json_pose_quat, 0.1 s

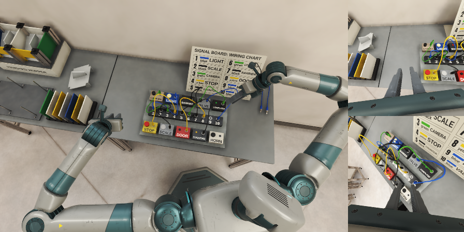R 504 -161 256, 0 47 -88, 21 -86 -46, 28. L 530 421 269, 57 -10 -82, -18 -98 0, 24. Base. Camera 152 202 1157, 34 -6 -94, -19 -98 0
{"right": {"position": [0.504, -0.161, 0.256], "rotation": [0.240, -0.965, -0.103, -0.027], "gripper": 0.028}, "left": {"position": [0.530, 0.421, 0.269], "rotation": [0.026, 0.950, -0.086, 0.300], "gripper": 0.024}, "base": [0.000, 0.000, 0.000]}

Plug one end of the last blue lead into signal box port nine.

{"right": {"position": [0.504, -0.221, 0.246], "rotation": [0.244, -0.968, -0.031, 0.047]}}
